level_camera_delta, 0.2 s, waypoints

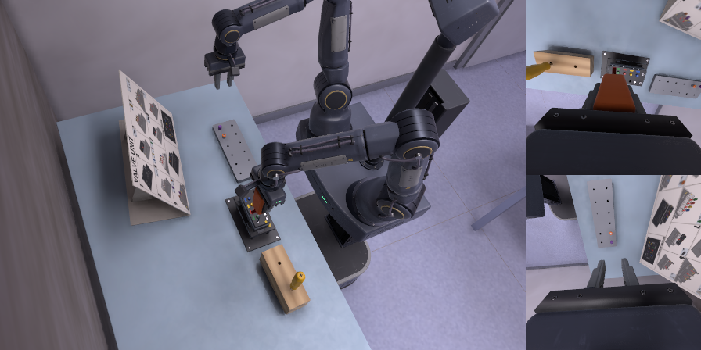R 7 1047 915, 0 100 0, -91 0 -41, 29. L 137 1093 537, -1 100 0, -46 -1 89, 42. Base. Camera 1349, 11 86 49, 99 -12 0

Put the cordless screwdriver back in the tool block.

R500500500 L501503501501501499490 B500500500
